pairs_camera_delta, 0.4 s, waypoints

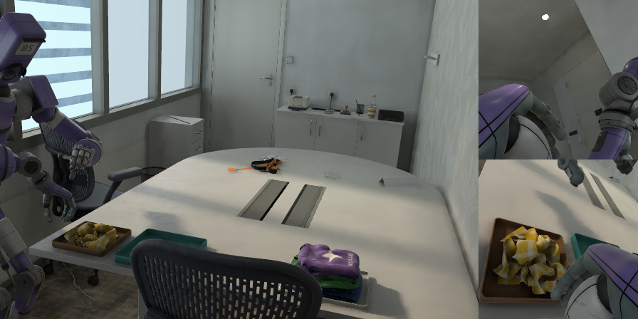R -608 194 1611, -11 97 21, 73 -6 68, 30, tips 15 24 125, 21 69 125, 4 70 126, -12 71 122. L -580 43 1678, 3 69 -72, -36 68 64, 31, tips 15 -24 125, 21 -70 125, 4 -70 125, -12 -70 121. Base. Camera 782, 6 -96 -26

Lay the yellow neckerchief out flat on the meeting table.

R: position x=+0 y=+0 z=+0 grip=+1 thumb thumb_x=+0 thumb_y=-1 thumb_z=+0 index index_x=+0 index_y=+1 index_z=+0 middle middle_x=+0 middle_y=+0 middle_z=+0 | L: position x=+53 y=+42 z=+39 rotation rx=+18.5 ry=-18.6 rz=+3.5 grip=-1 thumb thumb_x=+0 thumb_y=+1 thumb_z=+0 index index_x=+0 index_y=+0 index_z=+0 middle middle_x=+0 middle_y=+0 middle_z=+0 | base forward=+0 left=+0 turn_left=+0.0
